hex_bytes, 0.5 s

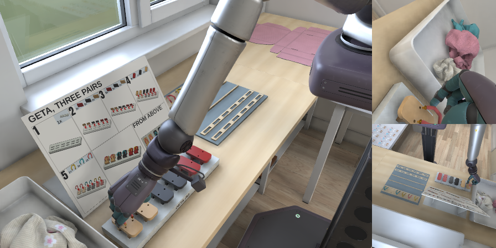R -139 624 450, -30 93 19, -59 -2 -81, 18, tips 14 24 124, 15 69 126, 6 44 69, -10 41 61, -21 40 55. Base. Camera 703, 0 61 79, 100 0 0

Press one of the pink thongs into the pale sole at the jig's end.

80D7FF8197ED7F2816F8C800800800800800800800800800800800800800800800800800800
